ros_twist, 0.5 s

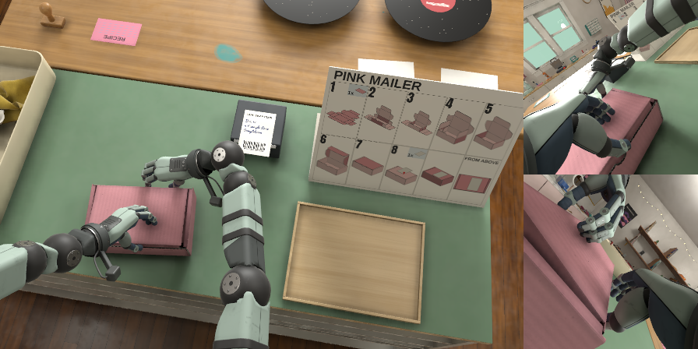R 635 -30 48, -1 42 -91, -2 91 42, 39, tips 13 13 104, 17 65 106, 3 65 105, -11 66 102. L 501 -17 94, -4 -35 -94, -92 37 -10, 45, tips 12 -11 105, 18 -71 105, 2 -67 105, -10 -72 102. Base. Camera 224 -263 1100, 38 0 -92, 1 -100 1

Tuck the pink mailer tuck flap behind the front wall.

right_twist: {linear: {x: 0.000, y: 0.000, z: 0.000}, angular: {x: 0.00, y: 0.00, z: 0.00}}
right_gripper: {position: 0.039}
right_thumb: {thumb_x: 0.000, thumb_y: 0.000, thumb_z: 0.000}
right_index: {index_x: 0.000, index_y: 0.000, index_z: 0.000}
right_middle: {middle_x: 0.000, middle_y: 0.000, middle_z: 0.000}
right_ring: {ring_x: 0.000, ring_y: 0.000, ring_z: 0.000}
left_twist: {linear: {x: -0.007, y: -0.001, z: -0.024}, angular: {x: -0.01, y: -0.09, z: 0.00}}
left_gripper: {position: 0.051}
left_thumb: {thumb_x: 0.000, thumb_y: 0.004, thumb_z: -0.001}
left_index: {index_x: 0.000, index_y: 0.000, index_z: 0.000}
left_middle: {middle_x: 0.002, middle_y: -0.010, middle_z: 0.001}
left_ring: {ring_x: 0.000, ring_y: 0.002, ring_z: 0.000}
cmd_vel: {linear: {x: 0.000, y: 0.000}, angular: {z: 0.000}}
